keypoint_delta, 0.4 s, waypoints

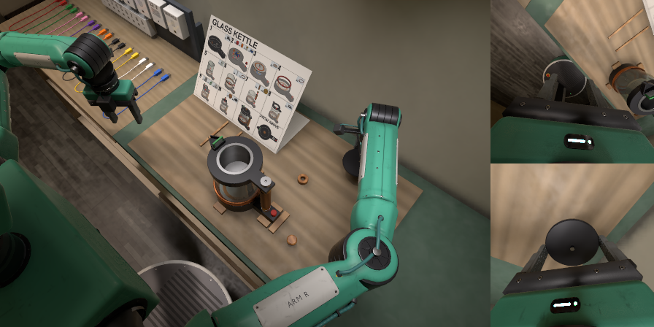R 303 836 490, 1 100 0, 6 0 100, 102. L -358 643 534, 1 100 -1, 100 -1 -9, 59. Base. Camera 916, -5 86 51, 100 6 0

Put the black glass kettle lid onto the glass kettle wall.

R392380476499500506498501495 L500500500 B500500500
